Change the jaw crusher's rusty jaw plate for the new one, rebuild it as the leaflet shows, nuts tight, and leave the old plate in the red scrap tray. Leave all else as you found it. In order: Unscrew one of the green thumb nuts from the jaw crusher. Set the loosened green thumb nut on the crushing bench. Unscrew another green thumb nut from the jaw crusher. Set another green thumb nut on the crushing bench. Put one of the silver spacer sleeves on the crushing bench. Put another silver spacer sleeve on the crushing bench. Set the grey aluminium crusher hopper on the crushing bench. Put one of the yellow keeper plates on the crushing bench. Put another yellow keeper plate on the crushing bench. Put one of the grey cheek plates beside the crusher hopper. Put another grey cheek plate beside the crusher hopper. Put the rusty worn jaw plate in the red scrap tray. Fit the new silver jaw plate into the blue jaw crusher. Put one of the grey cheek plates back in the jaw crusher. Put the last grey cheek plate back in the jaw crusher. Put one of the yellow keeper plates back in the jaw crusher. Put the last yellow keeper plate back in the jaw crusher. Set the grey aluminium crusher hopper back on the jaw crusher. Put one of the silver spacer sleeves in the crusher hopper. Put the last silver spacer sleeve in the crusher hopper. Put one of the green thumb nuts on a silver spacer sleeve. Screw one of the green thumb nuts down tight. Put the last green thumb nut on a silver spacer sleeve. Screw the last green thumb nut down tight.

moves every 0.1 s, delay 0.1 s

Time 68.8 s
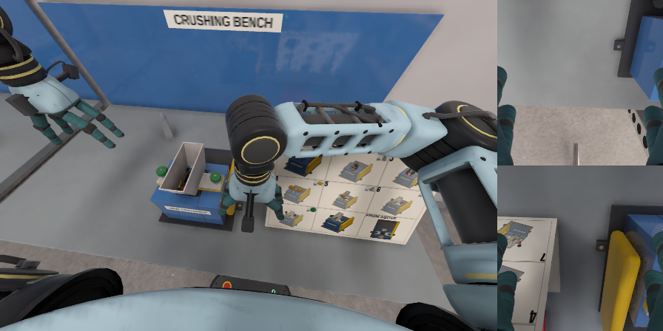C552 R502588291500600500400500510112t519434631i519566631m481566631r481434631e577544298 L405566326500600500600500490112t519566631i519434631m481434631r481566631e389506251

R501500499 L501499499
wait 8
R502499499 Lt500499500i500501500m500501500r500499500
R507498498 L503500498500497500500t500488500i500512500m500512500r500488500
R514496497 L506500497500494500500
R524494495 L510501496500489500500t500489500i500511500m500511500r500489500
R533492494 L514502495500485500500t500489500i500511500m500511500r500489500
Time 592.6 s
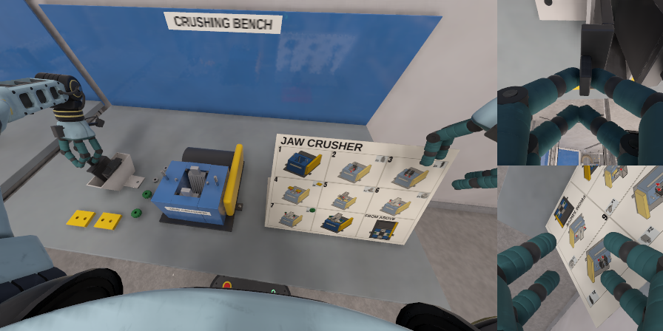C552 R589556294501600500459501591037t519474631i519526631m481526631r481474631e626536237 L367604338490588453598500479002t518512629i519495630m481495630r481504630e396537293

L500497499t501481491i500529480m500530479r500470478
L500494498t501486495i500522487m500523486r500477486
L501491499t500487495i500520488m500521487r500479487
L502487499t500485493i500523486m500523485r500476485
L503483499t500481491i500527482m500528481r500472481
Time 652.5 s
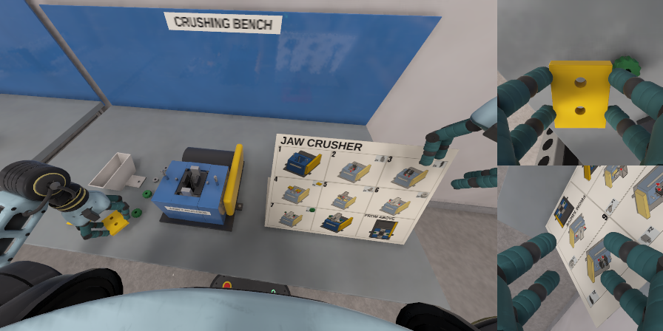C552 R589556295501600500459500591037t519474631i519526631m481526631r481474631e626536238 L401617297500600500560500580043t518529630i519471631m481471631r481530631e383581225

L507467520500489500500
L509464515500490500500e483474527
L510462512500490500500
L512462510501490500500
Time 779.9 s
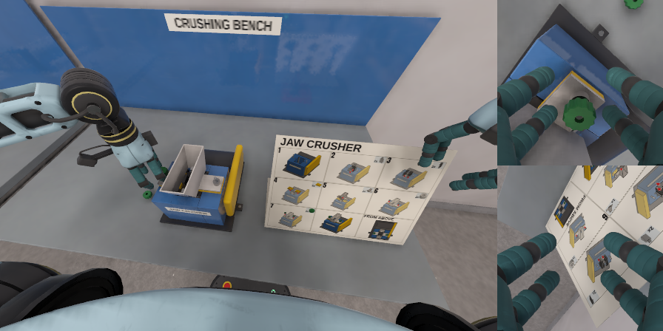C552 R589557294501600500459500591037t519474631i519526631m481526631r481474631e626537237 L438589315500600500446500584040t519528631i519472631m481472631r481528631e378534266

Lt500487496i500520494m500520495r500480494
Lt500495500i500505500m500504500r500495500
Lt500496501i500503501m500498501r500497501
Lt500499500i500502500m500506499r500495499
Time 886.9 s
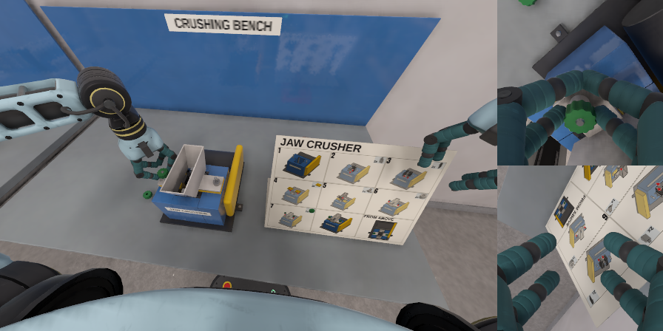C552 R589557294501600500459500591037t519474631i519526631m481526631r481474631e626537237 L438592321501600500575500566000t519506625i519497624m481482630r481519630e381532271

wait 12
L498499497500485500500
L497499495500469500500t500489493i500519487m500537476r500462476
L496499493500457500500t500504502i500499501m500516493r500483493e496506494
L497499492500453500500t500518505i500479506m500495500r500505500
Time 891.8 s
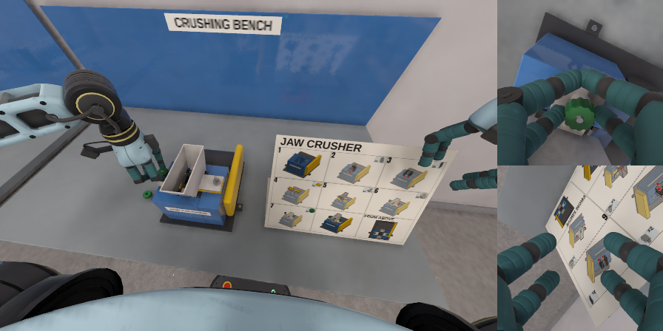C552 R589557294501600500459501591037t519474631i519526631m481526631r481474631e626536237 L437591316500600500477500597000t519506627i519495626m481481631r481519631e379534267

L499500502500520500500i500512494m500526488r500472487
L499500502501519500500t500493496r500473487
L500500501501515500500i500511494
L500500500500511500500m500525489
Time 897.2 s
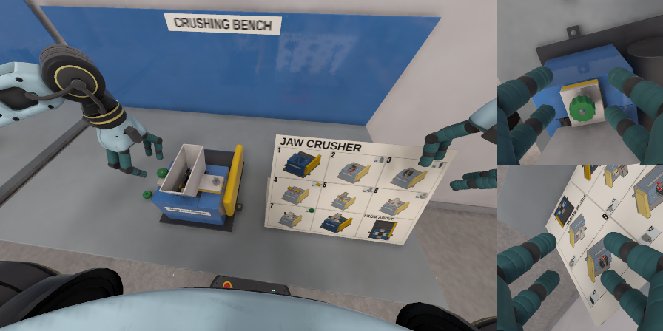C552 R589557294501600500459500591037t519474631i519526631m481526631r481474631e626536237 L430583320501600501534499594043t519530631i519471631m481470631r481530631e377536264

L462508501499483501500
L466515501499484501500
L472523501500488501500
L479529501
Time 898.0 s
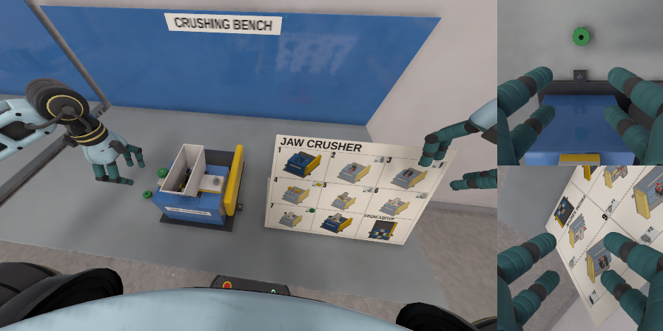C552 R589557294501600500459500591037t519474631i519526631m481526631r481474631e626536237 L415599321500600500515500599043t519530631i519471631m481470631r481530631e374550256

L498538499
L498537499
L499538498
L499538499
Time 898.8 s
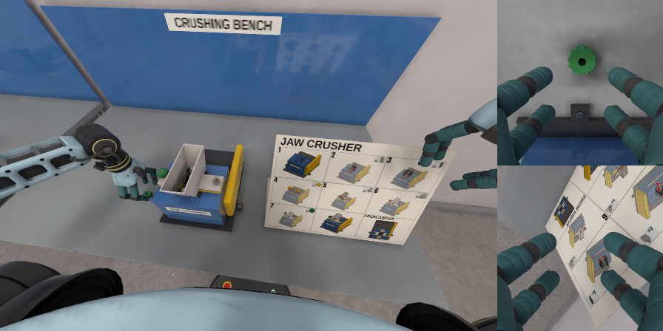C552 R589557294501600500459500591037t519474631i519526631m481526631r481474631e626536237 L414623321500600500515500599043t519530631i519471631m481470631r481530631e375549259

L500509500
L500504499
hold
hold
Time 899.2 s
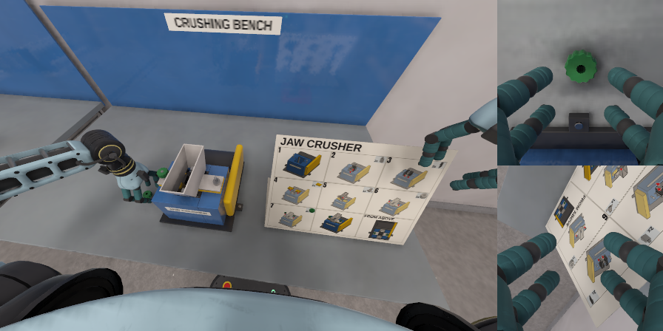C552 R589557294501600500459500591037t519474631i519526631m481526631r481474631e626536237 L414626321500600500515500599043t519530631i519471631m481470631r481530631e375548259

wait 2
L500500499500499500500
L500501500500497500500
L500503500500495500500
L500505501500493500500
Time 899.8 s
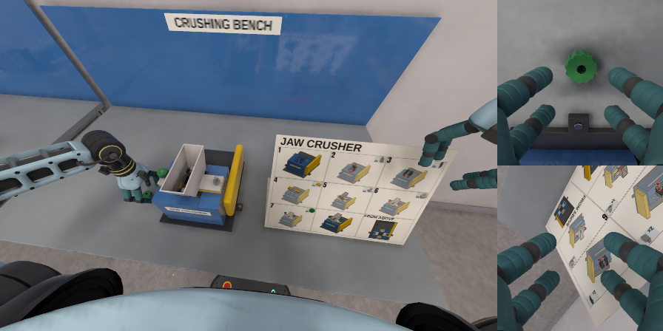C552 R589557294501600500459500591037t519474631i519526631m481526631r481474631e626536237 L414626322500600500512500599043t519530631i519471631m481470631r481530631e375548260

L500506501500492500500
L500507501500492500500
L500507500
L501507500
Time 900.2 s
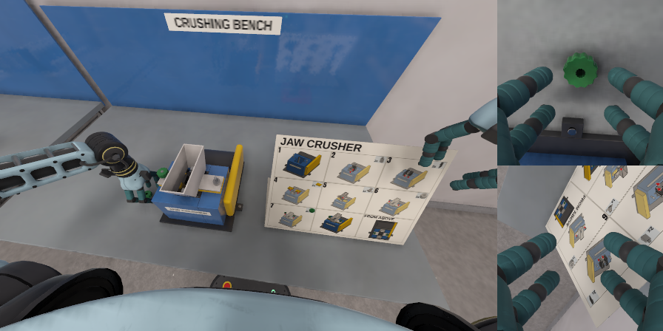C552 R589557294501600500459500591037t519474631i519526631m481526631r481474631e626536237 L414629322500600500503500600043t519530631i519471631m481470631r481530631e375546262

L501507499
L500506499
L500505499
L500503499
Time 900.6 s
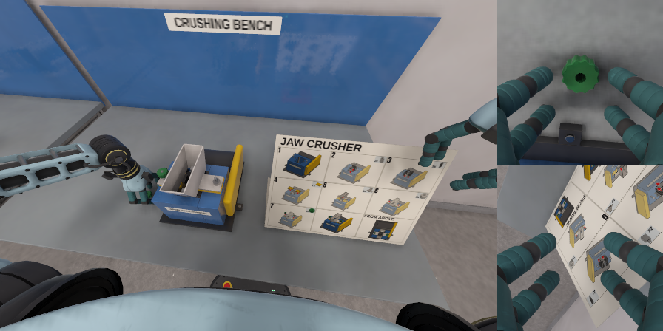C552 R589557294501600500459500591037t519474631i519526631m481526631r481474631e626536237 L414631322500600500503500600043t519530631i519471631m481470631r481530631e376545263

hold
hold
L500500499
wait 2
Lt500488500i500511500m500512500r500488500
hold
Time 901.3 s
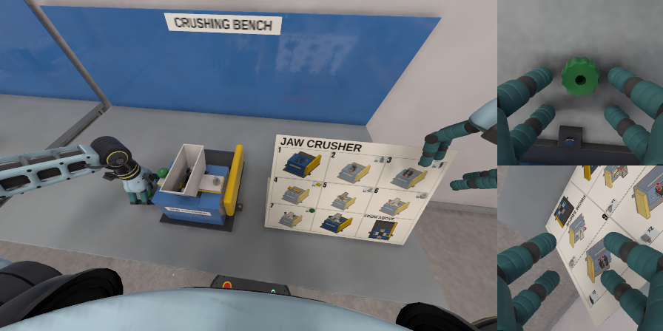C552 R589557294501600500459500591037t519474631i519526631m481526631r481474631e626536237 L414632322500600500503500600043t519529631i519471631m481470631r481529631e376545264

L499500499t500488500i500512500m500512500r500488500
Li500505500m500505500r500495500
Lt500499500i500501500
Lt500493497i500510496m500507497r500493497
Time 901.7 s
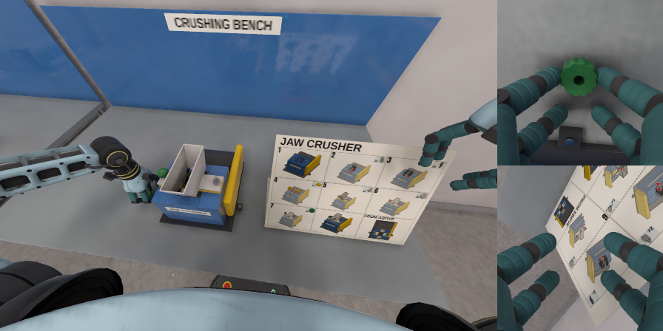C552 R589557294501600500459500591037t519474631i519526631m481526631r481474631e626536237 L414632322500600500503500600025t519519632i519478632m481482631r481517631e376545263

Lt500488495i500519493m500516494r500485494
Lt500484493i500525489m500521490r500480490
Li500524490m500516493r500485493
Lt500484494i500525489
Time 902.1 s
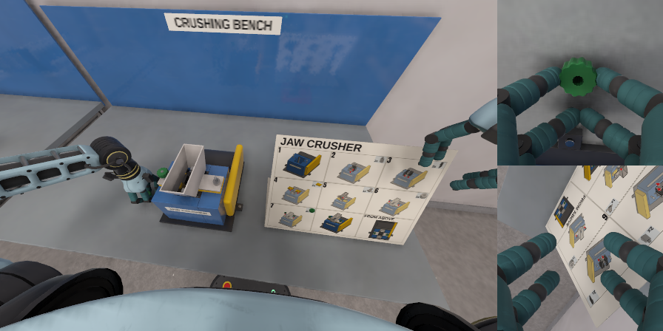C552 R589557294501600500459500591037t519474631i519526631m481526631r481474631e626536237 L414632322500600500503500600022t519517630i519479631m481494626r481506626e376545263

Li500525490
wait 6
L500499499
L500497500
L500496500
L500493499
L499491498
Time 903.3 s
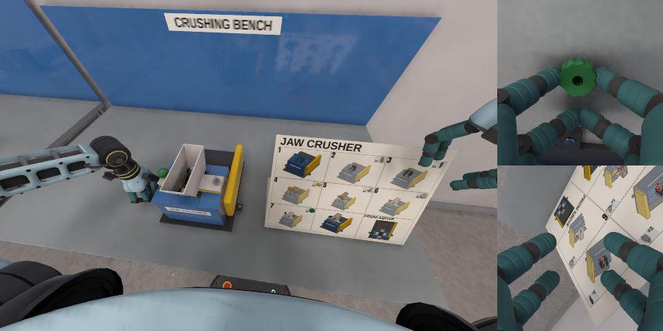C552 R589557294501600500459500591037t519474631i519526631m481526631r481474631e626536237 L414631322500600500503500600022t519517630i519479631m481495627r481506626e376546263

L499487498
L499485499
L500489499
hold
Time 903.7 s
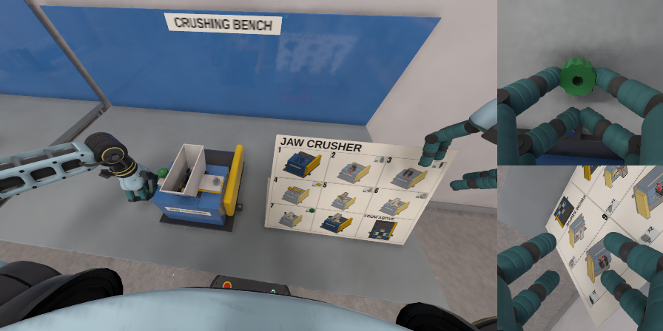C552 R589557294501600500459500591037t519474631i519526631m481526631r481474631e626536237 L414627322500600500503500600022t519517630i519479631m481495627r481506626e375547261

hold
L500499499
hold
L500499499
L500496499
L501490499
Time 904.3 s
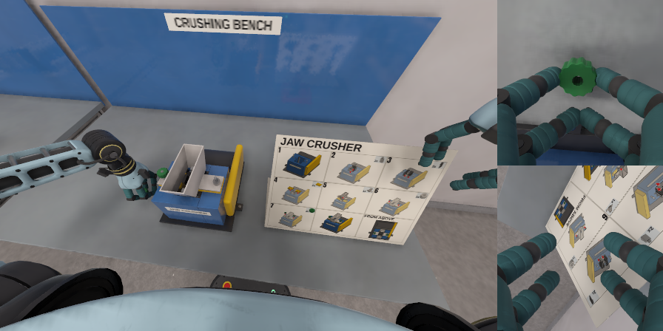C552 R589557294501600500459500591037t519474631i519526631m481526631r481474631e626536237 L414626322500600500503500600022t519517630i519479631m481495627r481506626e375547260

L502482499
L502472498
L502464498t500486495
L501457499
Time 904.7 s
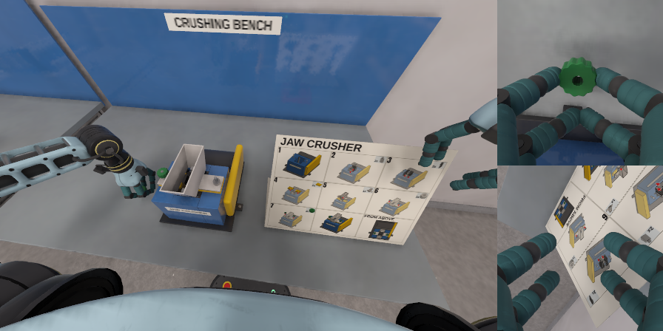C552 R589557294501600500459501591037t519474631i519526631m481526631r481474631e626536237 L414620322500600500503500600022t519517630i519479631m481495627r481506626e374549258

L501453499
L501451499
L504451498
L509452497
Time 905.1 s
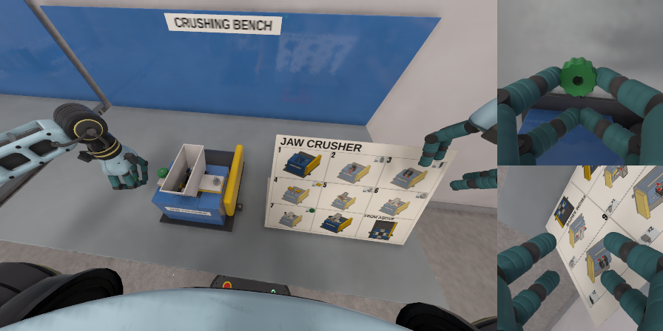C552 R589557294501600500459501591037t519474631i519526631m481526631r481474631e626536237 L415604322500600501503499600022t519517631i519480631m481495627r481506626e374550257

L514454496
L518456495
L521459496
L525461497e507470514
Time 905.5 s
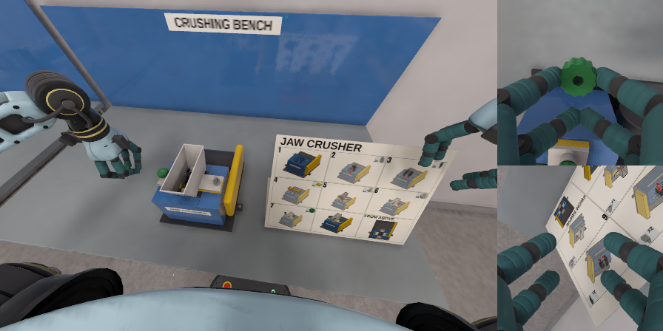C552 R589557294501600500459501591037t519474631i519526631m481526631r481474631e626536237 L419589321500600501503499600022t519517631i519480631m481495627r481506626e375542260

L527463496
L530463495i500526489
L533466493
L538471492
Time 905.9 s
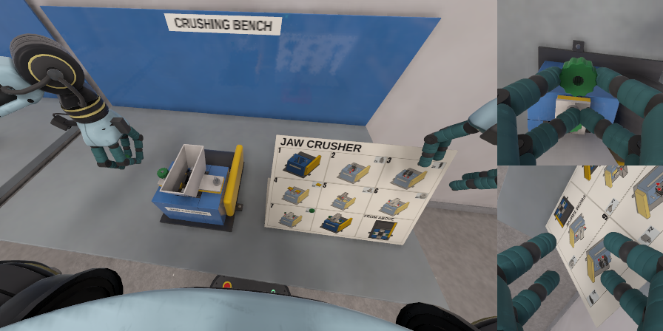C552 R589557294501600500459501591037t519474631i519526631m481526631r481474631e626537237 L428577320499600500503500600022t519518631i519480631m481495627r481506626e378532264

L543479492
L546487494
L548494494
L548498494
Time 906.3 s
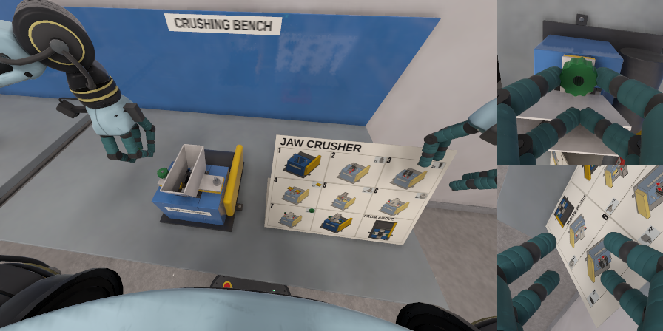C552 R589557294501600500459501591037t519474631i519526631m481526631r481474631e626536237 L442570318499600500503500600022t519518631i519480631m481495627r481506626e385520270

L549501492e527475521
L549501491
L548501491
L548500492
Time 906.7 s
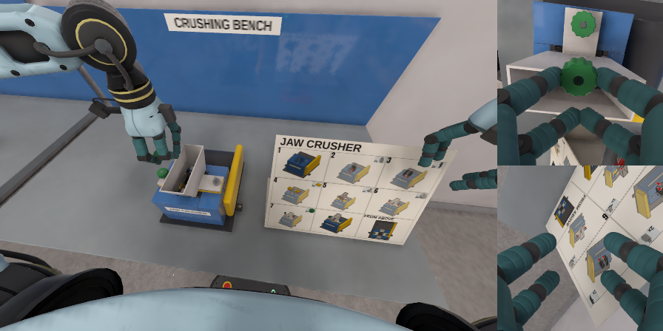C552 R589557294501600500459501591037t519474631i519526631m481526631r481474631e626536237 L458570315499600500503500600022t519518631i519480631m481495627r481506626e395511276

L548501493
L549502494e536486522
L545509494e531497526
L538519495e524510530
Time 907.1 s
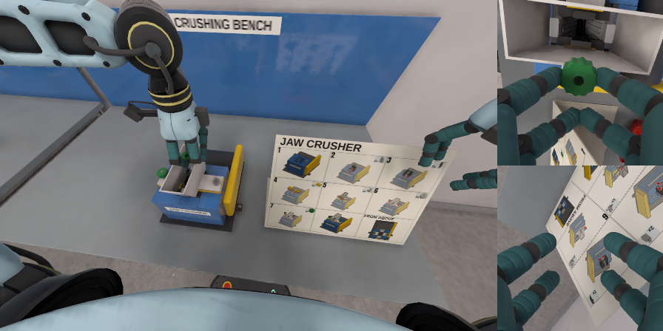C552 R589557294501600500459500591037t519474631i519526631m481526631r481474631e626536237 L474570313499600500503500600022t519518631i519480631m481495627r481506626e407505283

L526528496e516516528
L515533497
L507531497
L502524498
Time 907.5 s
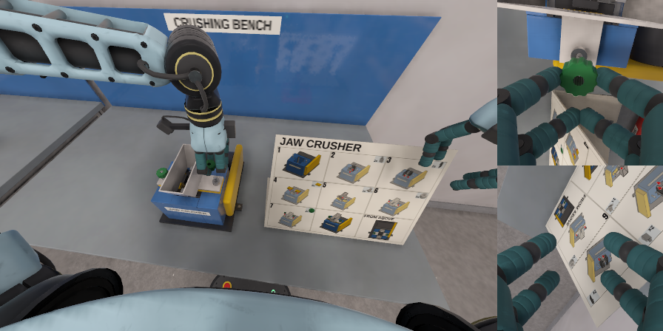C552 R589557294501600500459500591037t519474631i519526631m481526631r481474631e626536237 L483579312499600500503500600022t519518631i519480631m481495627r481506626e411509290

L500516498
hold
L499503499
hold
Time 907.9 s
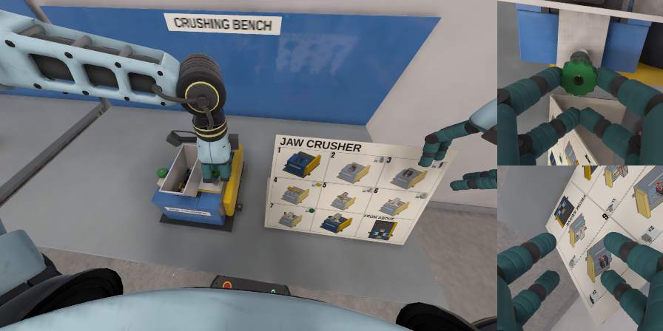C552 R589557294501600500459500591037t519474631i519526631m481526631r481474631e626536237 L483584312500600500503500600022t519518631i519480631m481495627r481506626e412510292

hold
hold
L499501499
L499502500
L499503500
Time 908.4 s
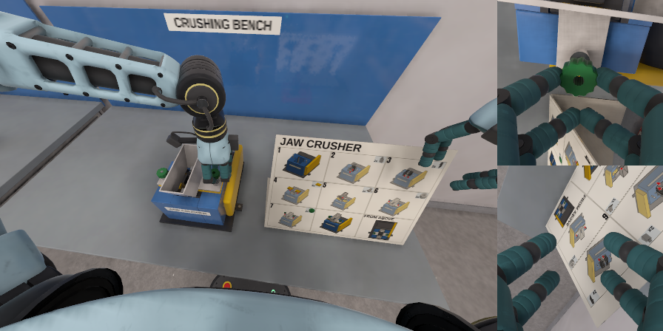C552 R589557294501600500459500591037t519474631i519526631m481526631r481474631e626536237 L483585312500600500503500600022t519518631i519480631m481495627r481506626e412510292

L499503500
L499502500
hold
hold
